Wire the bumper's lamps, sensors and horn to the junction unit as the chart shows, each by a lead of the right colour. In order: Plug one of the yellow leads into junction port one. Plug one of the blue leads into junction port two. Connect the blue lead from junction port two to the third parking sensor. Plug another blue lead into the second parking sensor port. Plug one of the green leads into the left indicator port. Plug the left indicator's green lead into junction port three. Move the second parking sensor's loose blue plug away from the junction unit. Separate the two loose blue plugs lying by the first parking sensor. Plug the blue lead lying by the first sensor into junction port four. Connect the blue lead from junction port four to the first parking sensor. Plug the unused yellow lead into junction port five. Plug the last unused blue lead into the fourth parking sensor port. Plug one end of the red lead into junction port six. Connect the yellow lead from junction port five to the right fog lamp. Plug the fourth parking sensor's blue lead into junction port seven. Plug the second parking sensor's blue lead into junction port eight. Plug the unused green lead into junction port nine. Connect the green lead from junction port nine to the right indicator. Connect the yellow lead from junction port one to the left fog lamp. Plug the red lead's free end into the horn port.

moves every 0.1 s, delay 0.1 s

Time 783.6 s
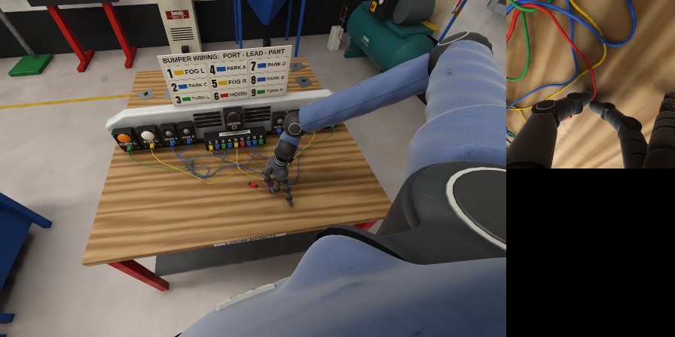C553 R519715391483599500557510418053t500491675i515625657m485508676e621565382 E470553

Rt500486502m500511502
hold
Rt500487501m500511501
Rm500507501
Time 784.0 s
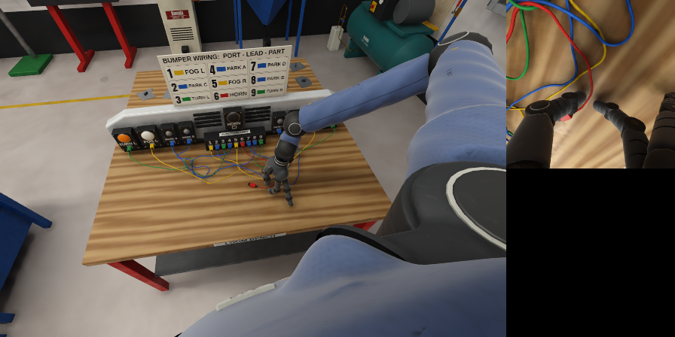C553 R519715391483599500557510418069t500479677i515625657m485517678e621565382 E470553

hold
hold
hold
Rm500501500
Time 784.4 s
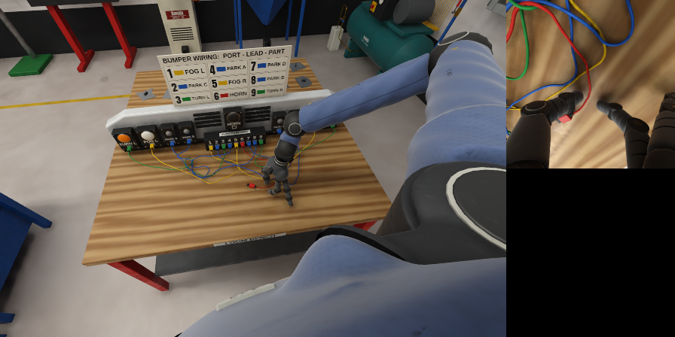C553 R519715391483599500557510418075t500476676i515625657m485522678e621565382 E470553

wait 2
R498486498e504493499
R496475499499502501500e506487498
R486478501499510503500
R476489502498519504500
